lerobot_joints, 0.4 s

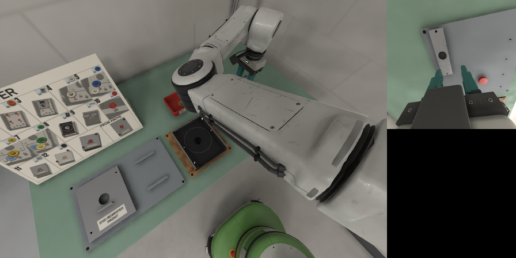R joints -10 67 85 81 -67 -92 21, 757 -294 70, -1 0 -100, -100 1 1, 46. Torso joints 510. Base. Head -34 64. Camera 493 160 542, 36 -25 -90, -57 -82 0
{"j1.pos": -10.3, "j2.pos": 66.8, "j3.pos": 84.7, "j4.pos": 81.4, "j5.pos": -66.7, "j6.pos": -91.8, "j7.pos": 20.8, "grip.pos": 49, "t1.pos": 510.2, "forward.pos": 0.0, "left.pos": 0.0, "turn_left.pos": 0.0, "pan.pos": -34.5, "tilt.pos": 64.1}

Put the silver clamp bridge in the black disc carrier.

{"j1.pos": -4.1, "j2.pos": 67.0, "j3.pos": 84.3, "j4.pos": 71.2, "j5.pos": -66.5, "j6.pos": -87.7, "j7.pos": 24.2, "grip.pos": 49, "t1.pos": 510.8, "forward.pos": 0.0, "left.pos": 0.0, "turn_left.pos": 0.0, "pan.pos": -34.5, "tilt.pos": 64.1}
